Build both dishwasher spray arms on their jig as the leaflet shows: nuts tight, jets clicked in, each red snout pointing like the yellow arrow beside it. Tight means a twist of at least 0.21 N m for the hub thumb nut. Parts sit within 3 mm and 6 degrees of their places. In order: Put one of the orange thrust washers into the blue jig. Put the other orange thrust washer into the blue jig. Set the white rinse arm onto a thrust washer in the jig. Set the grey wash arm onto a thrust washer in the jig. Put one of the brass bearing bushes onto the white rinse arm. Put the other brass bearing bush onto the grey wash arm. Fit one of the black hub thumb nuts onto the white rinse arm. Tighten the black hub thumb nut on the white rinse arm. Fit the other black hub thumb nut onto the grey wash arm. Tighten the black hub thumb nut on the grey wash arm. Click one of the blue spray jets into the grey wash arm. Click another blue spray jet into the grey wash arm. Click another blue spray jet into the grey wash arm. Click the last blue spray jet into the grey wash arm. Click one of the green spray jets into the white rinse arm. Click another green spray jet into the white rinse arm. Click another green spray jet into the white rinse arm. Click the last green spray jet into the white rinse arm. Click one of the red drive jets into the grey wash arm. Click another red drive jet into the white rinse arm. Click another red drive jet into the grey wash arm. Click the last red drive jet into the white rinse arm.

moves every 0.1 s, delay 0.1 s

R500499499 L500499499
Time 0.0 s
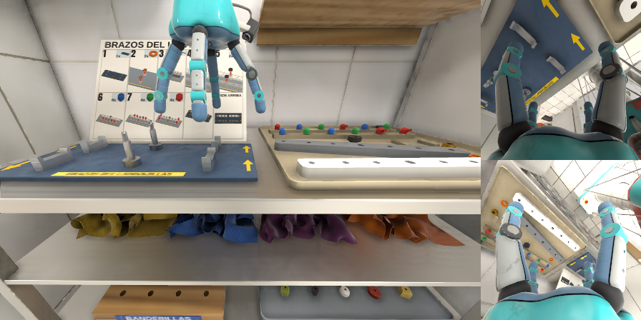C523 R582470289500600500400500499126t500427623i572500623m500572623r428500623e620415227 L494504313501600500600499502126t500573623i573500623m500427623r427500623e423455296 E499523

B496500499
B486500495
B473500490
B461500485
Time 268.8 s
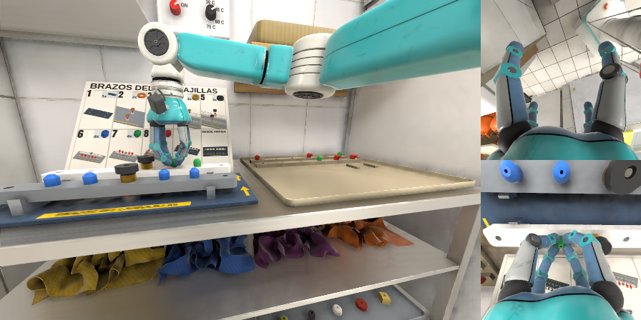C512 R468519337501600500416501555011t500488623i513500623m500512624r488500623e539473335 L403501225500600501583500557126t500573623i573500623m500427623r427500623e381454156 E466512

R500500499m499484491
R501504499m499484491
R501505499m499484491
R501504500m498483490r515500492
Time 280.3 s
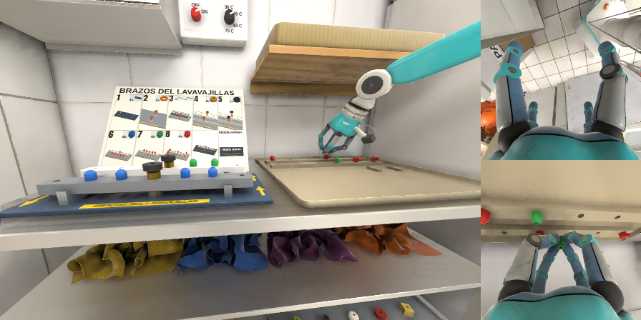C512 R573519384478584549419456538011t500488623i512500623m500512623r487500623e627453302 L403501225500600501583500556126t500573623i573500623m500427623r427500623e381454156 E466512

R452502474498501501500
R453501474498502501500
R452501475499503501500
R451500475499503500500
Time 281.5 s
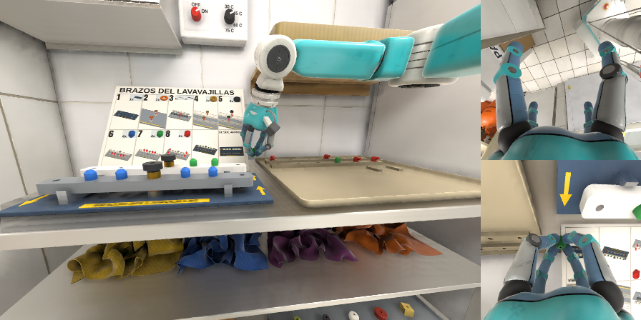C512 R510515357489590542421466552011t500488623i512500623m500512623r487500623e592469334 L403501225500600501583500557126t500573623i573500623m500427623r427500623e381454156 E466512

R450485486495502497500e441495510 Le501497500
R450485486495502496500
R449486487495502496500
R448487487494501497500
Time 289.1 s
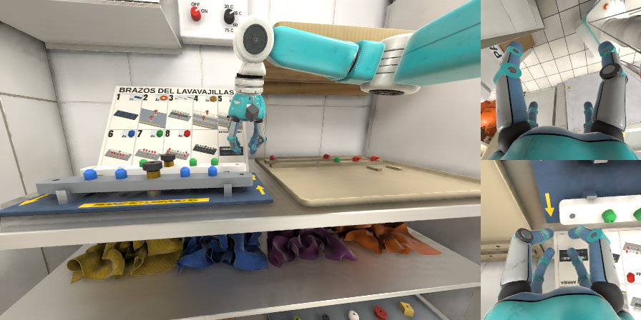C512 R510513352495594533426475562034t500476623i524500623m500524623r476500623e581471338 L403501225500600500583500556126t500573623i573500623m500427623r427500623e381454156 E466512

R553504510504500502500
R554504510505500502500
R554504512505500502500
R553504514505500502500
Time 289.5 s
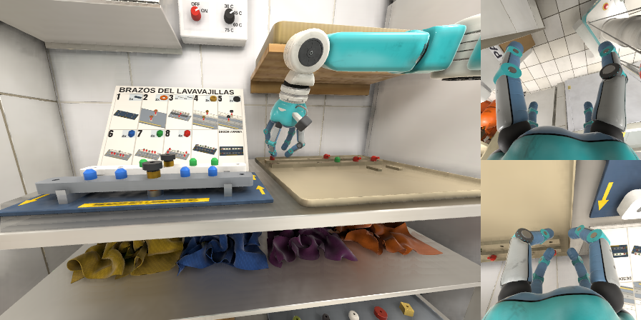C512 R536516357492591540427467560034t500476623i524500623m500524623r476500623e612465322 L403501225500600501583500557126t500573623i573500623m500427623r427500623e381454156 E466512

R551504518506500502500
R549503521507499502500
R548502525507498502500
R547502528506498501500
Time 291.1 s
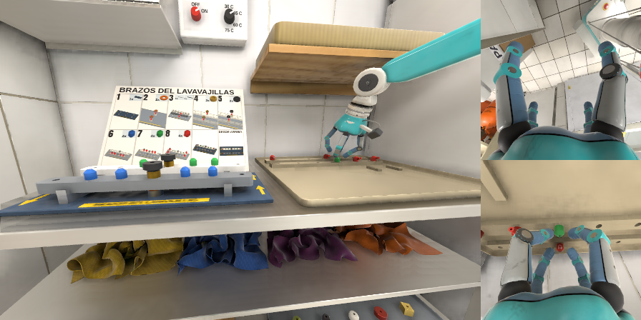C512 R587521384492593537423471557034t500476623i524500623m500524623r476500623e626453304 L403501225500600501582500557126t500573623i573500623m500427623r427500623e381454156 E466512

R500499500497500500500
R501501501490500499500
R501503502485500498500
R501504501483499498500
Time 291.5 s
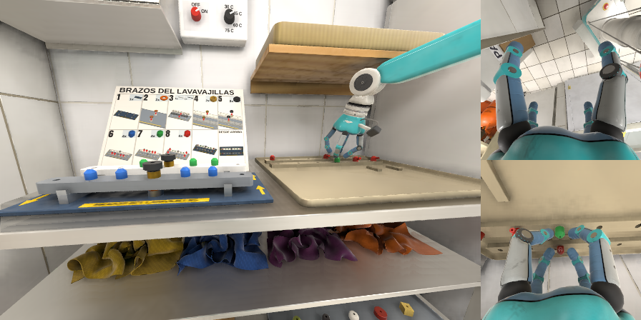C512 R587523385494597524423480561034t500476623i524500623m500524623r476500623e624457308 L403501225500600501583500556126t500573623i573500623m500427623r427500623e381454156 E466512

R500506500484499498500
R500508501486500499500
R500507501490500499500
hold
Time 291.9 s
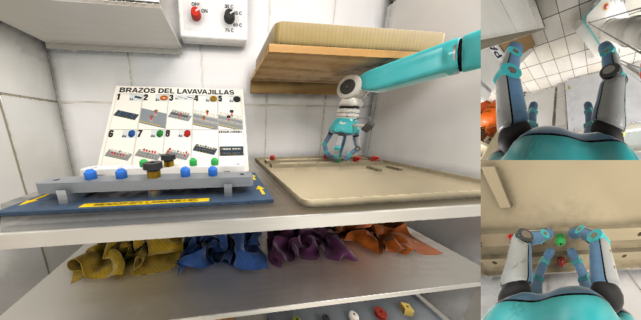C512 R587526385495600505423493563034t500476623i524500623m500524623r476500623e620463315 L403501225500600501583500556126t500573623i573500623m500427623r427500623e381454156 E466512

R501499499
R501498499500500500500
Rt500504500i495500500m500496500r504500500
hold
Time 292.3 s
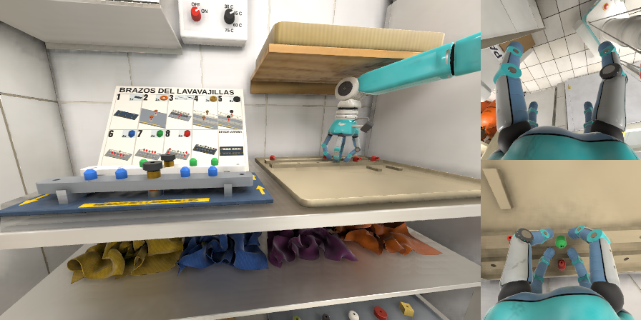C512 R587526384495600503422495563033t500477623i523500623m500523623r477500623e619465317 L403501225500600501582500557126t500573623i573500623m500427623r427500623e381454156 E466512

Rt500504500i495500500r505500500
Rt500504500i495500500m500496500r505500500
Rt500504500i495500500m500496500r505500500
Rt500504500i495500500m500496500r505500500
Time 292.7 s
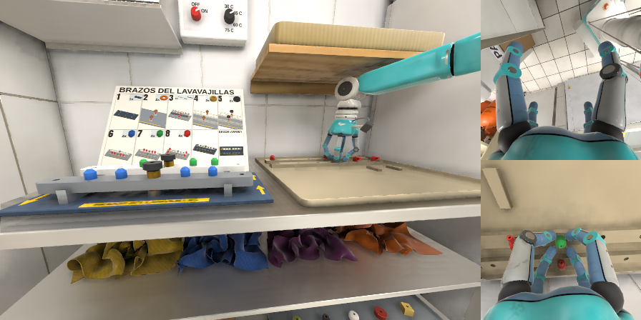C512 R587526384495600503422495563024t500482623i518500623m500519623r482500623e619465317 L403501225500600501583500557126t500573623i573500623m500427623r427500623e381454156 E466512

Rt500504500i495500500m500496500r505500500
Rt500504500i495500500m500496500r505500500
Rt500504500i495500500m500496500r505500500
Rt500499500i500500499m500496500r500500499
Rt500501500i497500499m500499500r502500499
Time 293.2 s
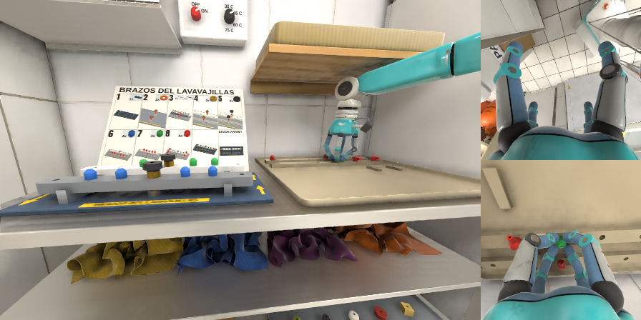C512 R587526384495600503422495563015t500486623i514500624m500514623r486500624e619465317 L403501225500600501583500556126t500573623i573500623m500427623r427500623e381454156 E466512

Rt500506497i490500495m500493496r510500495
Rt500512494i483500491m500486492r517500491
Rt500514492i479500487m500482489r522500488
Rr521500488
R500495499
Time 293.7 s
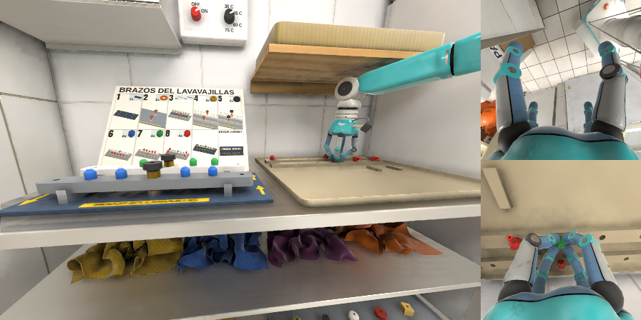C512 R587526384496600503422495563011t500488623i512500623m500512622r488500623e619465317 L403501225500600501583500556126t500573623i573500623m500427623r427500623e381454156 E466512

R500490499i480500488
R500489499504500502500
R499492498510500505500
R495495496515500507500
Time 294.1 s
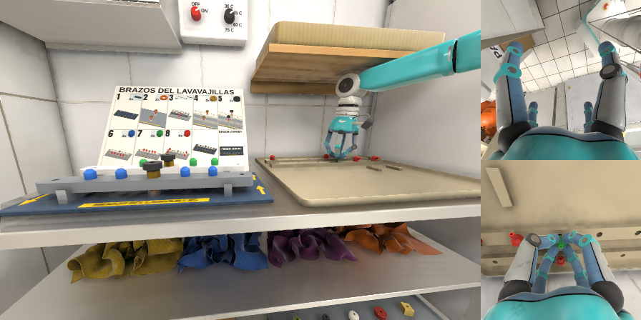C512 R587524384494600505422492563011t500488622i512500623m500512622r488500623e620463315 L403501225500600501583500557126t500573623i573500623m500427623r427500623e381454156 E466512

R489496494517500508500
R481496491517500508500
R471495487516500506500
R461495484514500504500
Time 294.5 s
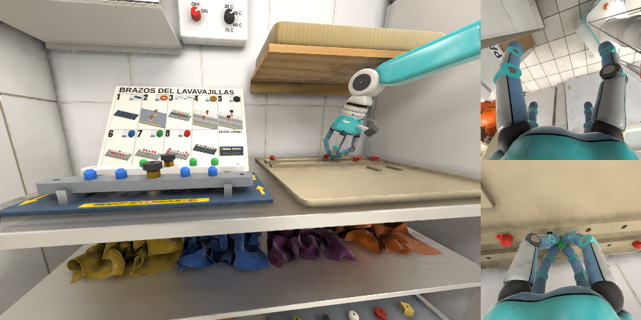C512 R580522382483593532425467557011t500488622i512500623m500512622r488500623e626453304 L403501225500600501583500557126t500573623i573500623m500427623r427500623e381454156 E466512

R453494481511499503500
R450493480508499501500
R450493480505500499500
R450493480503500498500
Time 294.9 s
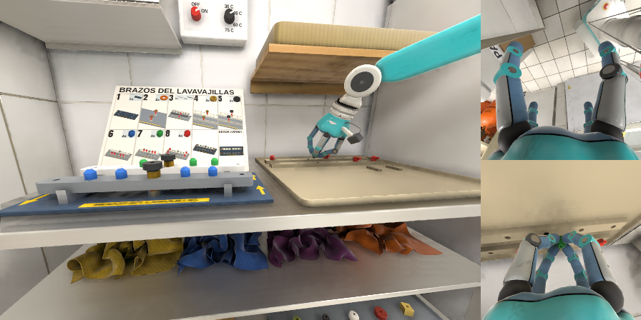C512 R559520374480587545425457550011t500488622i512500623m500512622r488500623e624456307 L403501225500600501583500556126t500573623i573500623m500427623r427500623e381454156 E466512

R450493480501500498500e481522531
R449492480500500498500
R449491480499500497500
R450492481497501497500
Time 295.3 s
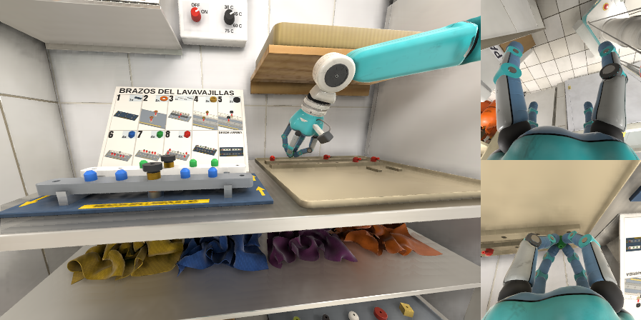C512 R540518367483587547424458549011t500488622i512500623m500512622r488500623e617464318 L403501225500600501582500557126t500573623i573500623m500427623r427500623e381454156 E466512

R448491483496501497500
R449491486496500497500
R448491487496500497500
R447492489496500498500
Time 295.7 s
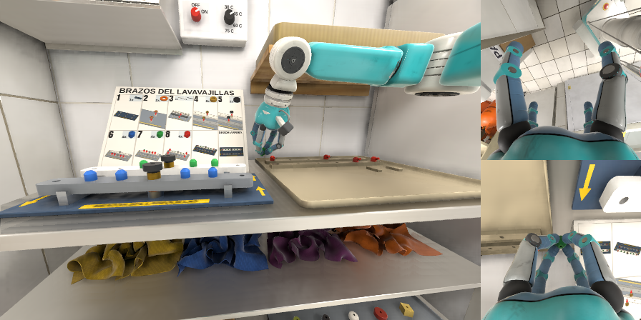C512 R515515359488590542422465552011t500488622i512500623m500512622r488500623e590475335 L403502225500600501583500556126t500573623i573500623m500427623r427500623e381454156 E466512

R447492490496500498500e441503514
R448492491496500498500e441497508
R447492490496500499500
R447492489495501499500
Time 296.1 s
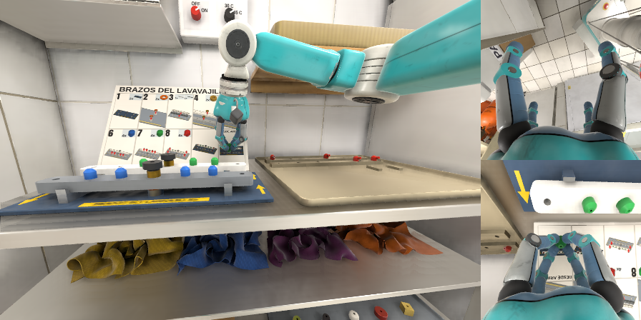C512 R494512355491593537421471554011t500488622i512500623m500512622r488500623e570475339 L403501225500600500582500557126t500573623i573500623m500427623r427500623e381454156 E466512

R448493488494501499500
R448493486493500500500
R448494484492500500500
R449496483492501499500i480499489r520499488
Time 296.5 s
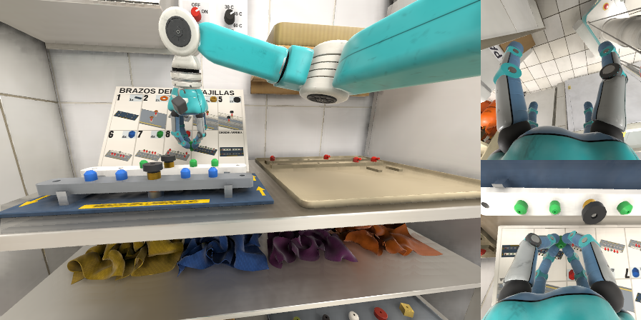C512 R468510349493596526421478558011t500488622i512500623m500512622r488500623e540474335 L403502225500600501583500556126t500573623i573500623m500427623r427500623e381454156 E466512

R449499482491501499500i480499489r520499488
R452503484490500500500i480499489r520499488
R456507485490500500500i480499488r520499488
R465508488491500500500i480499488r520499488
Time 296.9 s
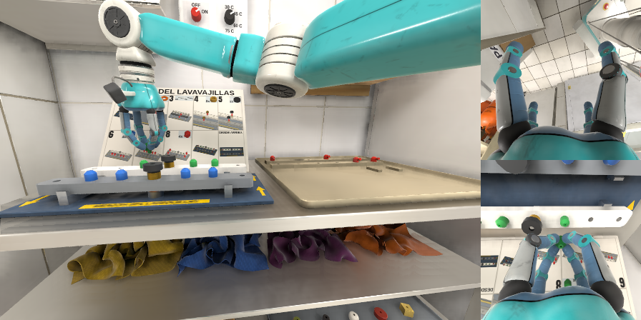C512 R449511342495599514422487561011t500488622i512500623m500512622r488500623e522473327 L403502225500600501583500557126t500573623i573500623m500427623r427500623e381454156 E466512

R475507492493500500500i480499488r520499488
R487504496496500500500i480499488r520499488
R495501499i480499488r520499488
Ri480499488r520499488
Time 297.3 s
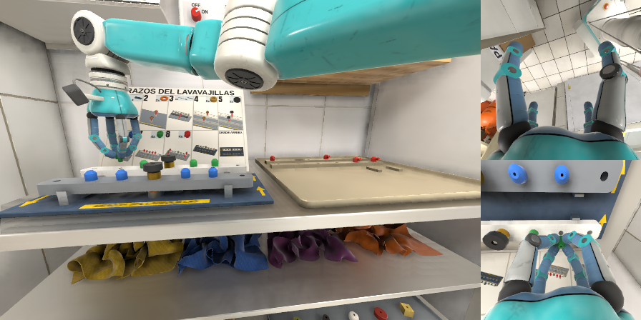C512 R437515338496600502421495562011t500488622i512500623m500512622r488500623e507472314 L403502225500600501583500556126t500573623i573500623m500427623r427500623e381454156 E466512

Ri480498488r520498488
Ri480498488r520498488
R501501500i480498488r520498488
R502506500i480498488r520498488
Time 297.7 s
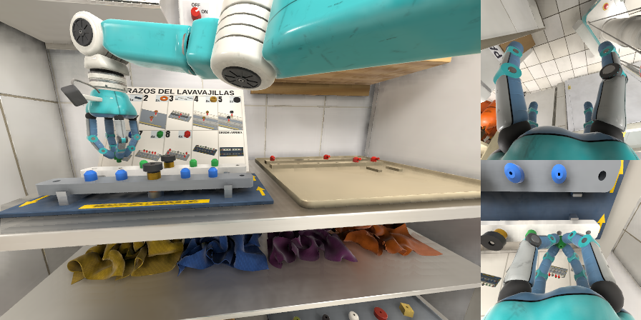C512 R437515338496600503421495562011t500488622i512500623m500512622r488500623e507472314 L403502225500600501583500556126t500573623i573500623m500427623r427500623e381454156 E466512

R502508500500500499500i480498488r520498488
R501508500i480498488m500483491r520498488
R501505499i480498488r520498488
R501503499i480498488r520498488
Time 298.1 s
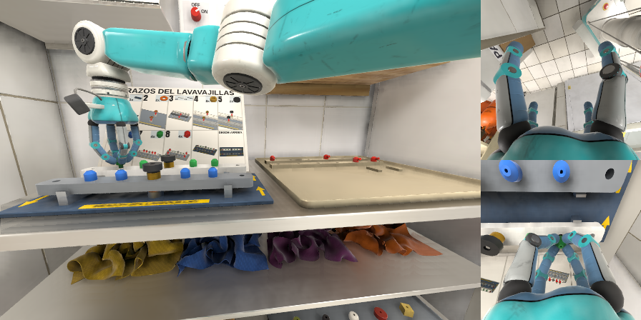C512 R437518338496600503421495562011t500488622i512500623m500512622r488500623e508474315 L403502225500600501583500557126t500573623i573500623m500427623r427500623e381454156 E466512

Ri480498488r520498488
Ri480498488r520498488
Ri480498488r520498488
R501501500i480498488r520498488
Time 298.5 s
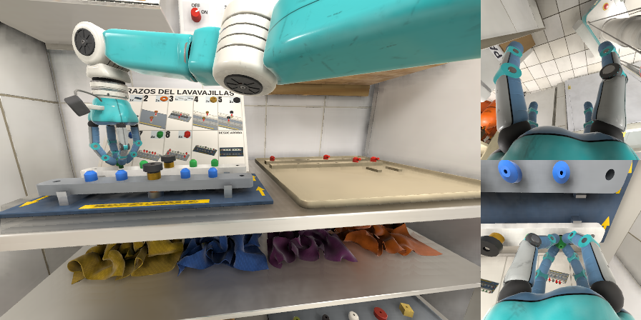C512 R437518338496600503421495562011t500488622i512500623m500512622r488500623e507474315 L403502225500600501582500557126t500573623i573500623m500427623r427500623e381454156 E466512

R501499500i480498488r520498488
R501498500i480498488r520498488
R501498499i480498488r520498488
Ri480498488m500483490r520498488
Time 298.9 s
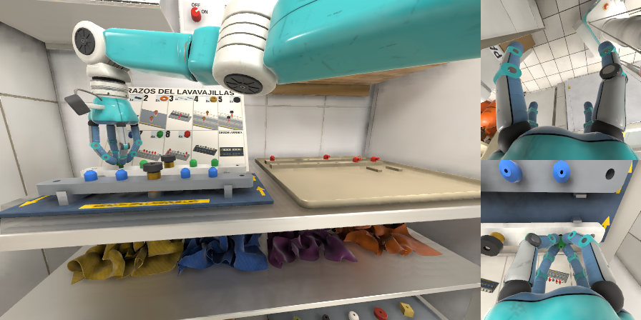C512 R437518338496600503421495562011t500488622i512500623m500512622r488500623e508474315 L403502225500600501583500557126t500573623i573500623m500427623r427500623e381454156 E466512

R500500499i480498488r520498488
R500500500i480498488r520498488
Ri480498488r520498488
Ri480498488r520498488
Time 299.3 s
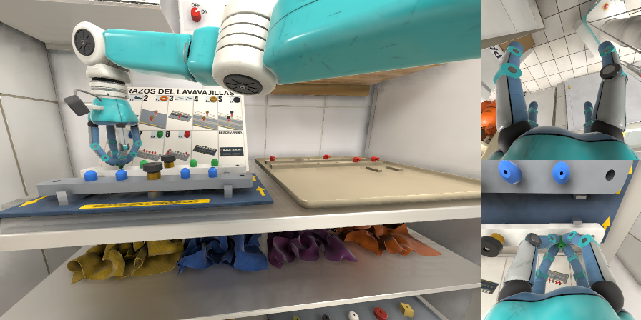C512 R437519338496600503421496562011t500488622i512500623m500512622r488500623e507474315 L403502225500600501583500557126t500573623i573500623m500427623r427500623e381454156 E466512

R501499499i480498488r520498488
Ri480498488r520498488
R500500500i480498488r520498488
R500500500i480498488r520498488
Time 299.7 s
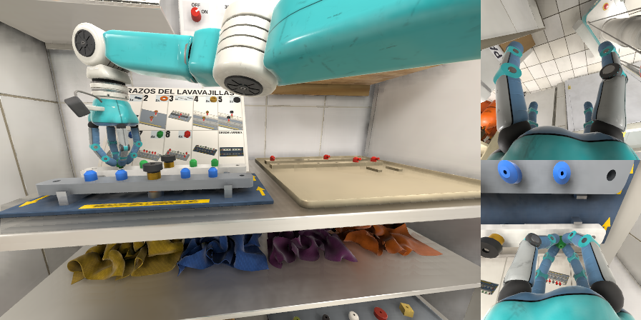C512 R437519338496600503421496562011t500488622i512500623m500512622r488500623e507474315 L403502225500600501583500556126t500573623i573500623m500427623r427500623e381454156 E466512

Ri480498488r520498488
Ri480498488r520498488
Ri480498488r520498488
Ri480498488r520498488
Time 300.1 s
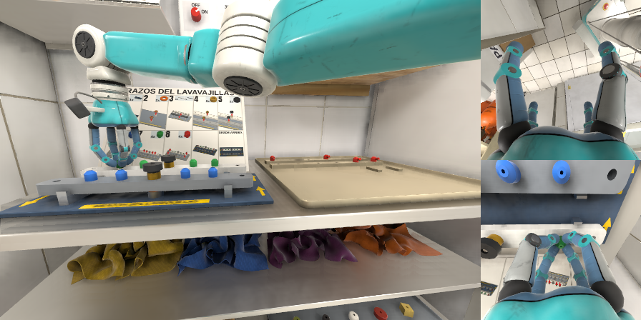C512 R437520338496600503421496562011t500488622i512500623m500512622r488500623e507475315 L403502225500600501583500557126t500573623i573500623m500427623r427500623e381454156 E466512

R501500500i480498488r520498488
R501504500i480498488r520498488
R500505500i480498488r520498488
R501504500i480498488r520498489
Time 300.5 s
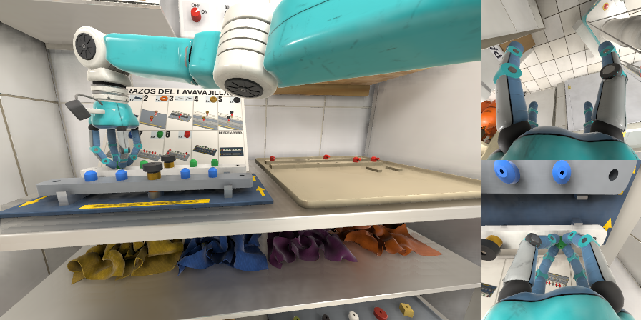C512 R437520338496600503421495562011t500488622i512500623m500512622r488500623e507475315 L403502225500600501583500557126t500573623i573500623m500427623r427500623e381454156 E466512

R501503500t500506497i489499495m500491496r510499495
R501500500t500499500i500500501m500499500r501500500
R501498500i501500500m500501500r499500500
R501497500
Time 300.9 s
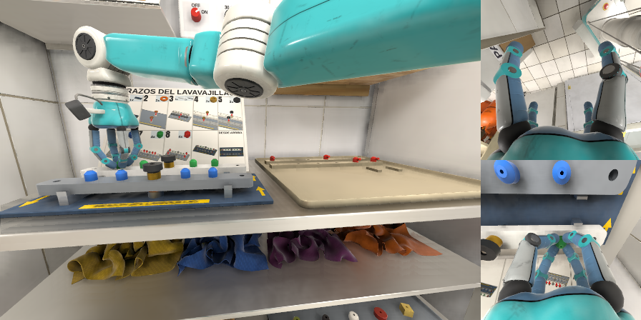C512 R437520338496600503421495562014t500487623i514500624m500514623r486500624e508475315 L403502225500600501583500557126t500573623i573500623m500427623r427500623e381454156 E466512

R501496500
R500494500
R500494499i498500499m500498499
hold
hold
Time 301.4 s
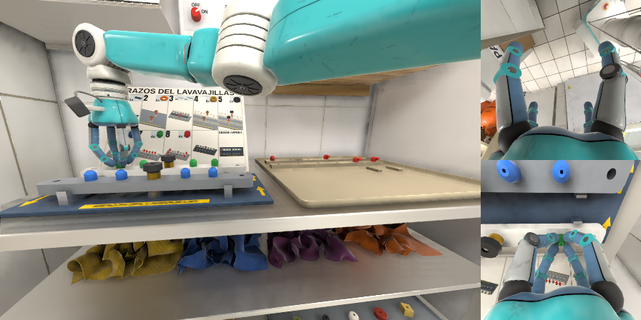C512 R437519338496600503421495562014t500486623i514500624m500514622r486500623e507474315 L403502225500600501583500557126t500573623i573500623m500427623r427500623e381454156 E466512

Rm500499500
hold
R501494500t500491501i510500500m500508501r491500500
R501487500t500489501i511500500m500511501r490500500
R506481500501501500500r491500500
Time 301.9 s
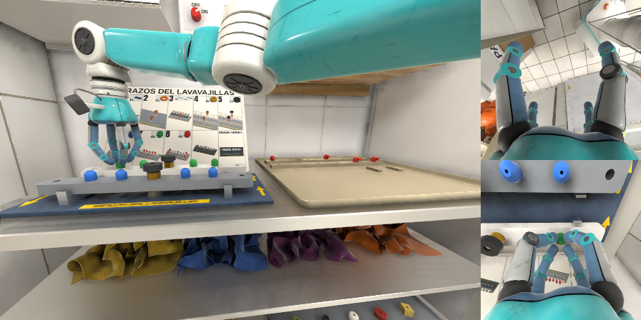C512 R437517338497600503421496562025t500480623i520500623m500518623r481500623e507473314 L403502225500600501583500557126t500573623i573500623m500427623r427500623e381454156 E466512

R513478501502502501500t500496500e519491517
R525481506504503502500i502500500m500503500e532495529
R537486508506504502500
R546491509507505502500
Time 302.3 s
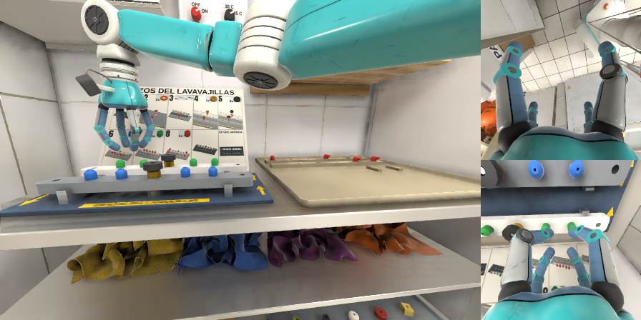C512 R447509341494599509424490565034t500476623i524500623m500524623r476500623e520471325 L403501225500600501582500557126t500573623i573500623m500427623r427500623e381454156 E466512

R550496510507505502500
R552498510507506502500
R552499508507506503500
R553501506506505503500
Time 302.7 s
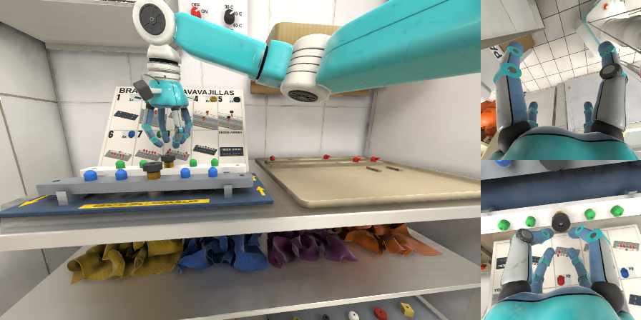C512 R469509346491597521431479569035t500476623i524500623m500524623r476500623e544475337 L403502225500600501583500557126t500573623i573500623m500427623r427500623e381454156 E466512

R553503504506505504500
R552504502506506504500
R552506499505506504500
R552508497506506505500e557500496
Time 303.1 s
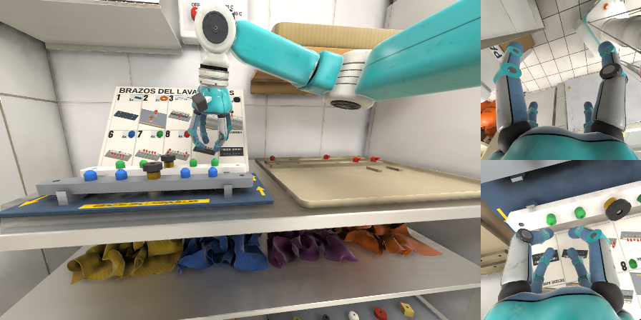C512 R490511347488595530438469572035t500476623i524500623m500524623r476500623e563477340 L403502225500600501583500557126t500573623i573500623m500427623r427500623e381454156 E466512

R552510497507505505500
R549510500507504504500
R545511508507502502500
R538509519508499500500
